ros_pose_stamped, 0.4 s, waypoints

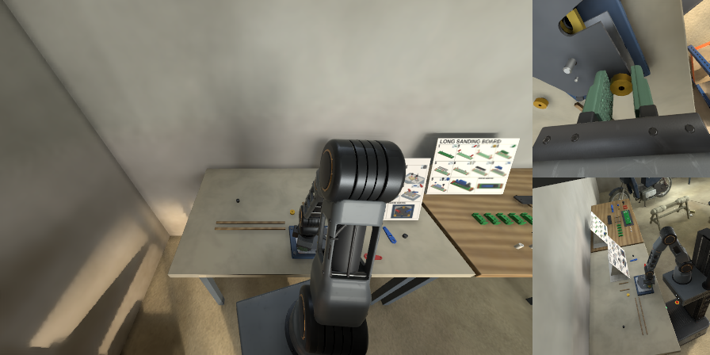R 315 -87 932, 0 0 -100, -85 53 0, 25. Base. Camera 19 144 1615, 71 -19 -68, -26 -97 0
pose: {position: {x: 0.3152, y: -0.0867, z: 0.9320}, orientation: {x: 0.484, y: -0.875, z: 0.001, w: 0.000}}
gripper: {position: 0.0248}
base: {forward: 0.0000, left: 0.0000, turn_left: 0.000}

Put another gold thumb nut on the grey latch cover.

pose: {position: {x: 0.3162, y: -0.0841, z: 0.9312}, orientation: {x: 0.045, y: -0.999, z: -0.001, w: 0.001}}
gripper: {position: 0.0005}
base: {forward: 0.0001, left: 0.0000, turn_left: 0.000}
